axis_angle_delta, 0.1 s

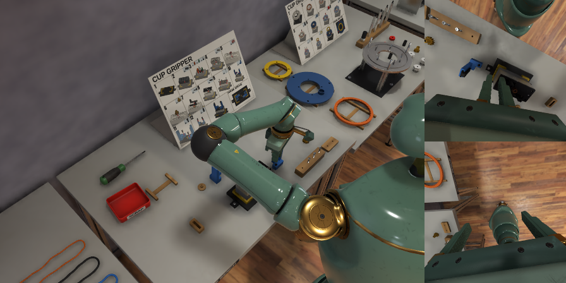R 330 -360 233, -1 0 -100, -77 -64 0, 110. L 413 183 142, 0 0 -100, -68 74 0, 15. Base. Camera -325 598 1184, 62 -17 -76, -26 -97 0

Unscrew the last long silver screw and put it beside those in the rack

right position: 0.0 0.0 0.0
left position: -0.3 1.3 0.0; rotation: 0.00 0.00 -1.00 18.5
base: 0.0 0.0 0.0
